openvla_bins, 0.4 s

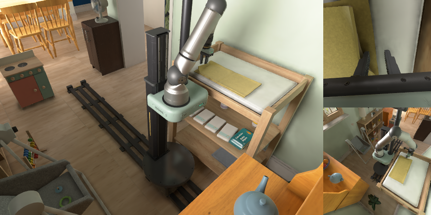R 299 -318 1547, -1 76 65, -65 -49 57, 30. Base. Camera 1689, 1 -76 -65

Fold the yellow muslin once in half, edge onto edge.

128 125 125 128 128 128 70 128 128 128
